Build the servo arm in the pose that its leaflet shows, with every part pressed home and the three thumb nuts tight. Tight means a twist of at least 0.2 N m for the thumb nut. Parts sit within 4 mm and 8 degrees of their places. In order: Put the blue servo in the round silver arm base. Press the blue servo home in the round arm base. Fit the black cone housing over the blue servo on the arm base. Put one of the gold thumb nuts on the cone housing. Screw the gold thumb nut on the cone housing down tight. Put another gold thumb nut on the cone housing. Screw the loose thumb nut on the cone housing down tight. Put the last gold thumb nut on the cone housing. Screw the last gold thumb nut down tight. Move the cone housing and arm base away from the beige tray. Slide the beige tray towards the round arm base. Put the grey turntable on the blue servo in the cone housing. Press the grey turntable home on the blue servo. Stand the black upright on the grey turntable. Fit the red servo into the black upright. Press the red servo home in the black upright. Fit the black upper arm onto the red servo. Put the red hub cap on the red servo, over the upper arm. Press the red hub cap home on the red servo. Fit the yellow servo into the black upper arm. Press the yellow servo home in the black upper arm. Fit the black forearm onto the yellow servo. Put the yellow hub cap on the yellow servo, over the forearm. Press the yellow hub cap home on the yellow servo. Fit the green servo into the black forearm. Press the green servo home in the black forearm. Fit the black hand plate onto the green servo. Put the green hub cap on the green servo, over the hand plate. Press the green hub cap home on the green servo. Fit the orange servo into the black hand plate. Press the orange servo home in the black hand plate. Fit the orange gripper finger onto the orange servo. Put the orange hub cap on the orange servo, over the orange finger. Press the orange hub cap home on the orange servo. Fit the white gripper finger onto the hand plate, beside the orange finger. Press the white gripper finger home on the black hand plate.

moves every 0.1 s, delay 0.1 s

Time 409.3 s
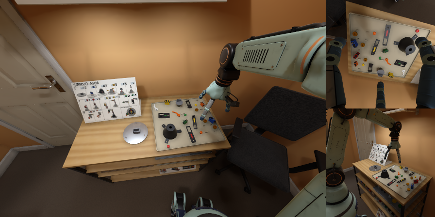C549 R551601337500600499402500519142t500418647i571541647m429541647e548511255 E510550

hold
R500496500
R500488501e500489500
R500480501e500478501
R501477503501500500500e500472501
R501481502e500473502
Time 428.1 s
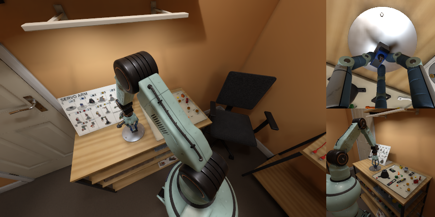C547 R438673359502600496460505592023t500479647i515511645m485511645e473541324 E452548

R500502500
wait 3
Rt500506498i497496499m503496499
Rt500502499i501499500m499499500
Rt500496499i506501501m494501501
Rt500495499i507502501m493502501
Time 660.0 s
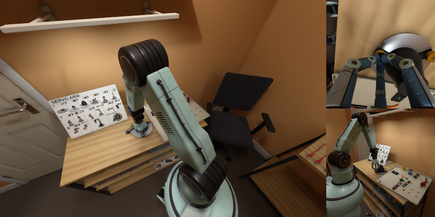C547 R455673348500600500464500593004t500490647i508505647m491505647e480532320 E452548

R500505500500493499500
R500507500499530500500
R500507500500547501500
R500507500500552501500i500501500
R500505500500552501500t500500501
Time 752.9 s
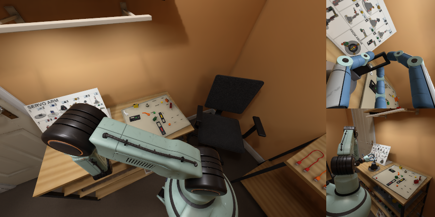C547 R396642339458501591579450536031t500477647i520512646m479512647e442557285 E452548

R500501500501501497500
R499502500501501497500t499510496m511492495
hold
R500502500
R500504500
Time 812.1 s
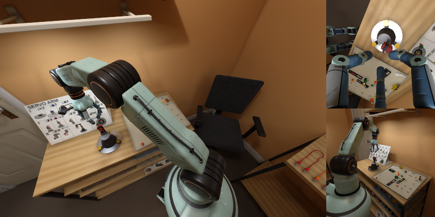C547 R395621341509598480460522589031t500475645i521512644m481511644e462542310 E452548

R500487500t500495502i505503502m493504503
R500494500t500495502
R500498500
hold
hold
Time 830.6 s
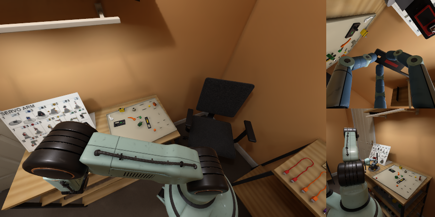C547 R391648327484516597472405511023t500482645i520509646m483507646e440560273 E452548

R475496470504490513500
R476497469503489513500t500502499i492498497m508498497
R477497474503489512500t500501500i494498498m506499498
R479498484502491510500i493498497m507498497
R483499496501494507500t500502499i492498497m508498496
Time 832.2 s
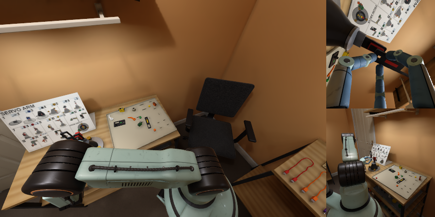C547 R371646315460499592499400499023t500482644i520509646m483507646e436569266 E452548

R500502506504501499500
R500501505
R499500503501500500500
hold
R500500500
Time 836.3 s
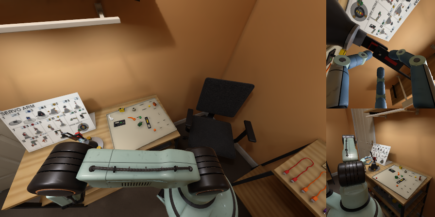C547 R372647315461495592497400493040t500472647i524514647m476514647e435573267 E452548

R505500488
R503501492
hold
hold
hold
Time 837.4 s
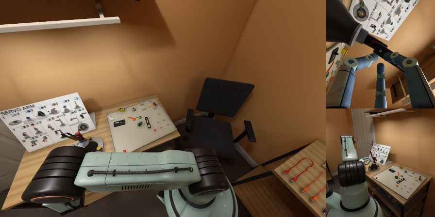C547 R373647312461496592497400495013t500486646i513507646m487508646e436572264 E452548

R498499505498499500500t500511495i487493493m513493493
R498500505498499499500t500511494i486492491m514492491
R498500505t500496502i504503503m496503503
R498500504499500499500t500497502i502502502m498502502
R499500503t500497501i503502502m497502502
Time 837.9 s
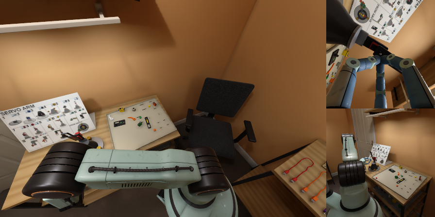C547 R372647315461499592496400497000t500492644i506503643m494503643e436570266 E452548

R499500501499500500500t500498501i503502502m497502502
Rt500498501
hold
hold
R500499502
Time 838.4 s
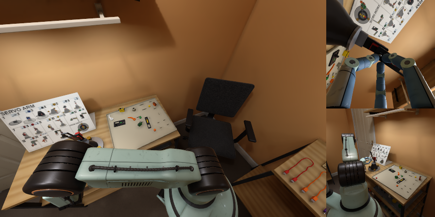C547 R372647315461501592495400499008t500488646i510506646m489506646e436570267 E452548

R499499504
R498500504
R498500504
R498500505
R498500505
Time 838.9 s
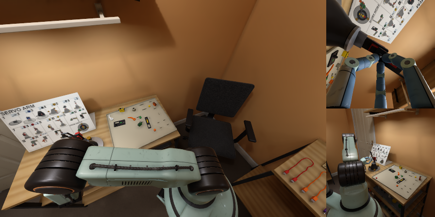C547 R371646317461501592495400499008t500488646i510506646m489506646e436570268 E452548

R498500504
R499500503
R499500502
hold
R499500501
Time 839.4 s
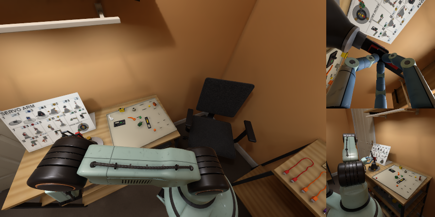C547 R370646319461501592495400499008t500488646i510506646m489506646e436570269 E452548

R499500502
hold
R499500501
R499500501
R500500502
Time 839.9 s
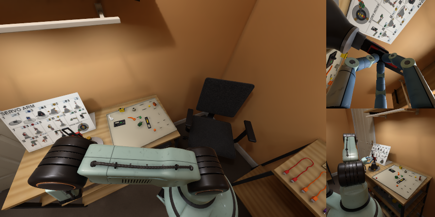C547 R370646320461501592495400499008t500488646i510506646m489506646e436570269 E452548

R500499502
R499499502
hold
R500500500
hold
hold
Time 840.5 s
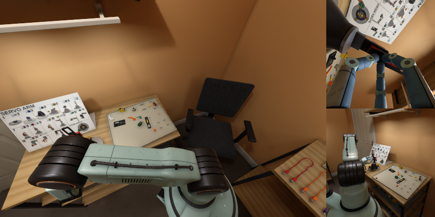C547 R369646320461501592495400499008t500488646i510506646m489506646e436570270 E452548

hold
Rt500500501
hold
Rt500496500i504502500m496502500
Rt500484500i512507500m488507500
R500501500t500482500
Ri509505500
Rt500498500
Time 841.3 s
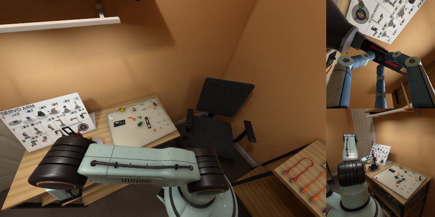C547 R370646320461501592495400499030t500474647i519511646m481511646e436570270 E452548

Rt500503500
hold
R500500499
R501500498
R502500497
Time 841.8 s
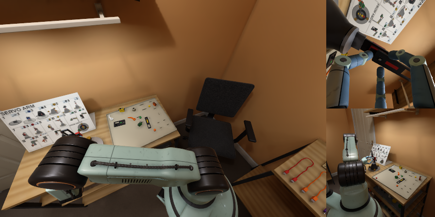C547 R370646320461501592495400499036t500474647i523513646m477513646e436570270 E452548

R502501496
R503501493
R505501490
R506500487
R506500485
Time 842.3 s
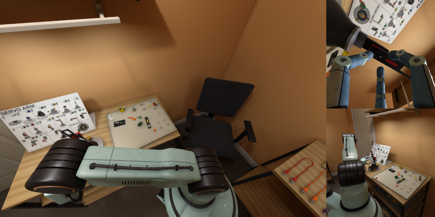C547 R371647317460501592495400499036t500474647i523513646m477513646e436570267 E452548

R505499487
R504500492
R502500496
hold
hold
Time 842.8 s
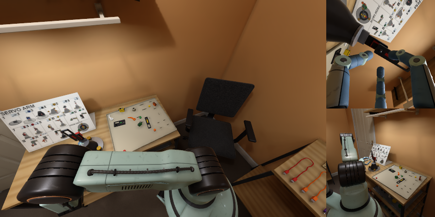C547 R374647311461501592495400499036t500474647i523513646m477513646e436569264 E452548

R503501499499501499500t500504500i498499500m503499500
R506502498499502499500t500504499i496498499m504498499
R512503502497504497500t500513495i484491493m516491493
R518505508495507495500t500504499i496498499m504497499
R522506515493510494500t500510497i489493495m511493495
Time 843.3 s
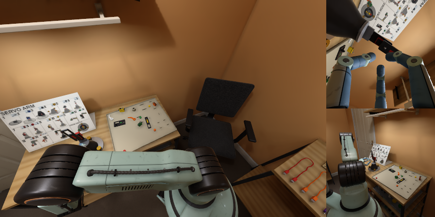C547 R378648311465505593492400503016t500483644i514508643m487508643e437567263 E452548

R525508521492512492500t500494503i506503504m493504504
R526508522491513492500
R528509521490513492500
R528509519489512492500
R528509517488512492500
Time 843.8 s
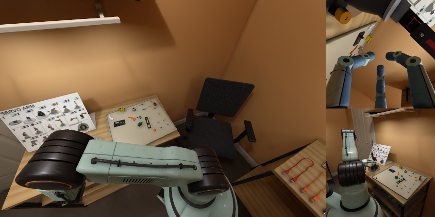C547 R393653322488524596480404522027t500478647i518510646m481511646e439561269 E452548

R528509514488512494500
R529509512488512494500
R528508509488512495500
R527508507487512496500
R526508505487511497500
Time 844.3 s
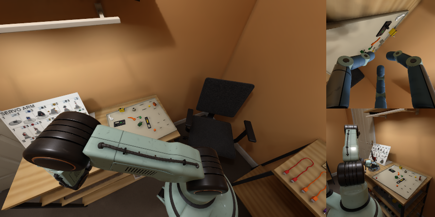C547 R409658328512545588478415547028t500478647i519511647m481511647e443555276 E452548

R525508503487511497500
R525507500486511498500
R523506499486511499500
R522506497485511500500
R520505495485510501500
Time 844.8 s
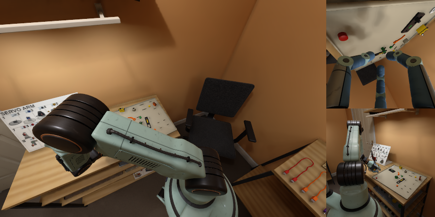C547 R423663328530565570487430571028t500478647i519511647m481511647e447548283 E452548

R518504494486510503500
R515503493487510503500
R513502492486510504500
R511502492486510505500
R508500492487510507500
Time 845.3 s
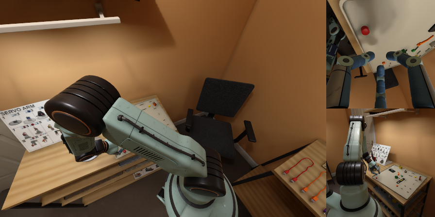C547 R432666323536582544506451587028t500478647i519511647m481511647e454541289 E452548

R506499492487511508500
R503498492488511509500
R501496493489510510500
R499494495490510510500
R497493496490510511500
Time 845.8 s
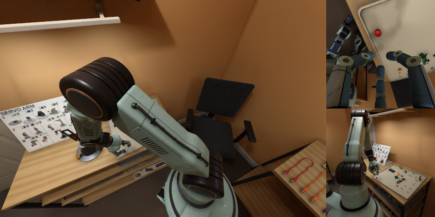C547 R434665318527595518530474592028t500478647i519511647m481511647e462533294 E452548

R495492498492510512500
R494492501493510513500
R494496502494509512500
R494502503496508510500
R495511502497506507500
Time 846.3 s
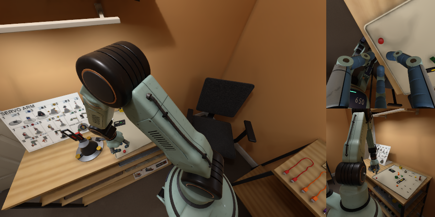C547 R430662317506600502550495587028t500478647i519511647m481511647e471527298 E452548

R497518501498504505500
R499518501
R500514500
R500508500
hold
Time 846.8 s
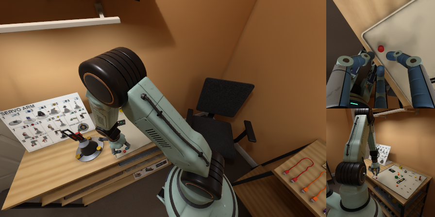C547 R429670318501600500554500584028t500478647i519511647m481511647e468531301 E452548

R500500500
hold
R500501500
R500504500
R499508500
R499513500
R499517500
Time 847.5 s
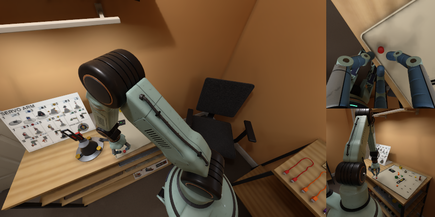C547 R429672318501600500554500584028t500478647i519511647m481511647e466533302 E452548

R499518500
R499516500
R500511500
R500507500
hold
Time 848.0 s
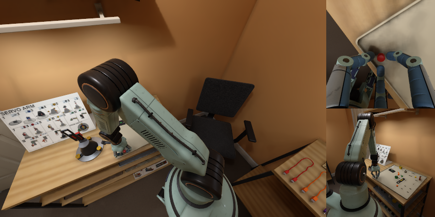C547 R428680318501600500554500584028t500478647i519511647m481511647e462539304 E452548

hold
hold
hold
R500501500
R500502500
R500502500
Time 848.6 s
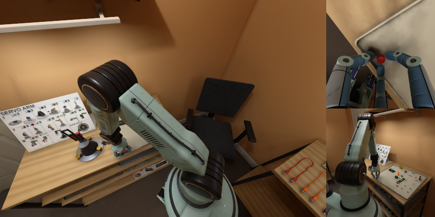C547 R428681318501600500554500584028t500478647i519511647m481511647e461539305 E452548

R500502500
R500502501
R500500500
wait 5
Rt500505500i496498500m504498500
hold
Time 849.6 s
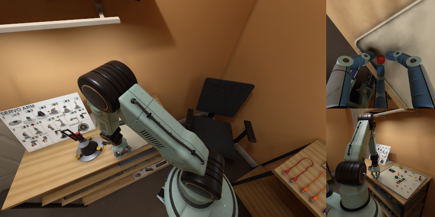C547 R428682318501600500554500584028t500477647i519511647m481511647e461540305 E452548

Rt500505500i495497500m505497500
R500501500t500505500i495497500m505497500
Rt500505500i495497500m505497500
Rt500503500i498499500m502499500
Rt500503498i495497497m504497497
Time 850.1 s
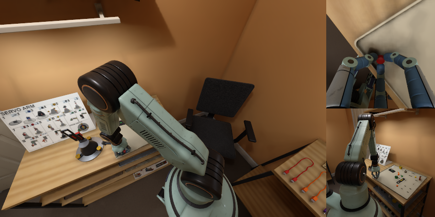C547 R428682318500600500554500584015t500485647i513508647m486508647e461540305 E452548

Rt500506496i491495495m509495495
Ri491495495
Ri492496496
hold
hold
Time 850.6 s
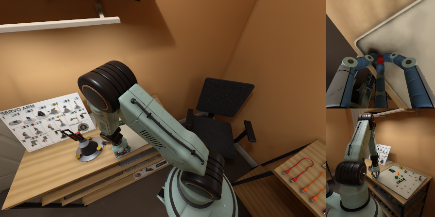C547 R428682318501600500554500584013t500485646i512507646m487507646e461540305 E452548

R500498500
R500496500
R500490500
R500484500
R501478500501499500500
R501475499500497499500
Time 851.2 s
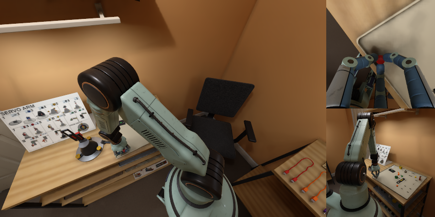C547 R428678318500600500554500584013t500485646i512507646m487507646e463537304 E452548

R502479499500494498500
R504485498500491497500
R506494497500487495500
R507500497500484494500
R508504496500483494500
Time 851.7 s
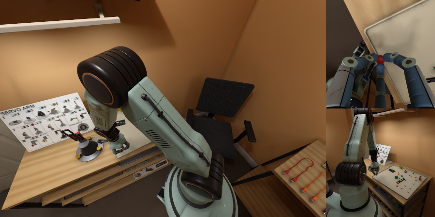C547 R430668317505600501542497591013t500485646i512507646m487507646e468531300 E452548

R508504496500484495500
R507503497500484494500
R507503497500483494500
R507503498499483494500
R508503498499483494500
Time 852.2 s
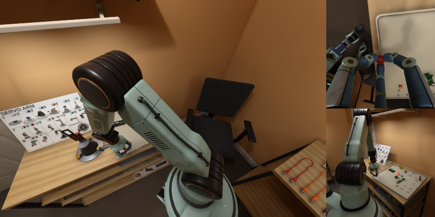C547 R435670315515599504510495599013t500485646i512507646m487507646e466532299 E452548

R508503499500483494500
R508502499500484493500t500505498i492495496m509497496
R507502499499484493500
R506502500499483493500
R506501501499483494500
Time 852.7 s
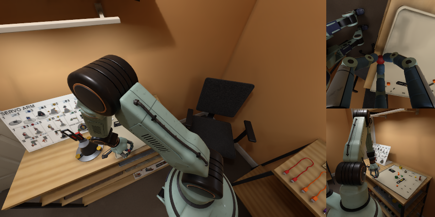C547 R439671315525597508479497598013t500485646i513507646m487508646e463534298 E452548

R506501501499484494500
R506501501499484493500
R506501501499484493500
R505500502499484493500
R505500502499484493500
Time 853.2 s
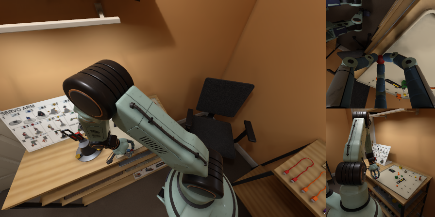C547 R443672316533593515449504586013t500485646i513507646m487508646e461536296 E452548

R505500502499484493500
R505500503500484492500
R504500503500484492500
R503499503499484492500
R503499503499484492500
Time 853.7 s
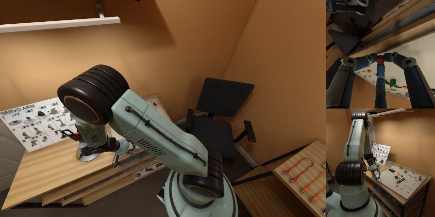C547 R446671317540588525426514566013t500485646i513507646m487508646e458538294 E452548

R503499504499485492500
R502499504499485492500i491497496m508495496
R502498504499485492500
R501498504499485492500
R501498505499485491500
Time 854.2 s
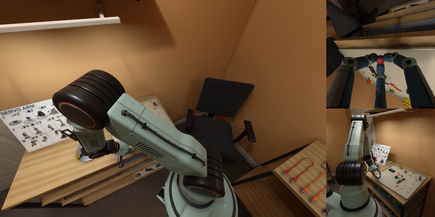C547 R447671320544583535413528541013t500485646i512507646m487507646e456539292 E452548

R500498505499485491500
R500498505499485491500
R499497505500485491500
R499497505500485491500
R498497504499485490500i492495496m509496496
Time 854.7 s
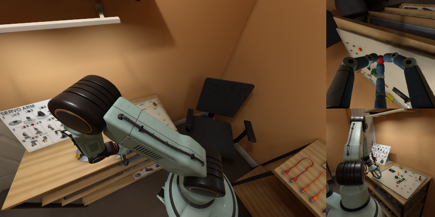C547 R448669323546576546411544515013t500485646i512508646m487507646e454542290 E452548

R498497504500486491500
R498498503500491495500
R500499501500497498500
R500500500
hold
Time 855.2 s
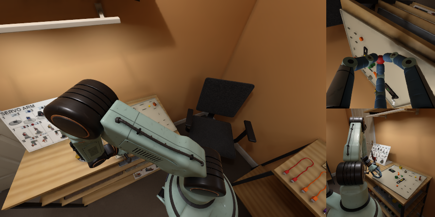C547 R447667325545571554416555497013t500485646i513507646m487507646e452543289 E452548

R500500500500499499500
R499499502500494496500
R497497504499489492500
R495496504499486490500
R495496504500486490500
